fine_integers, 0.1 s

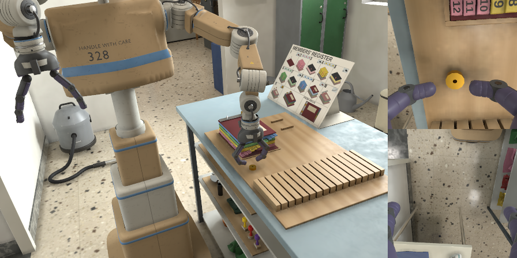R 469 -216 396, 0 0 -100, 0 100 0, 126, tips 0 -74 146, 0 74 147. L 434 351 35, 1 0 -100, 3 100 0, 36, tips 0 27 130, 0 -26 130. Base. Camera 1275 -107 679, -85 26 -46, 34 93 -10
46918,-21627,39619,-29,31409,-33,12610,0,-7439,14612,0,7364,14674,43408,35114,3471,481,31355,-49,3641,0,2687,12966,0,-2614,13038,0,0,0

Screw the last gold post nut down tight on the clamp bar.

46896,-21666,39519,-8,31417,-28,12610,0,-7436,14613,0,7360,14675,43418,35096,3454,487,31357,-55,3645,0,2686,12967,0,-2616,13031,5,2,0
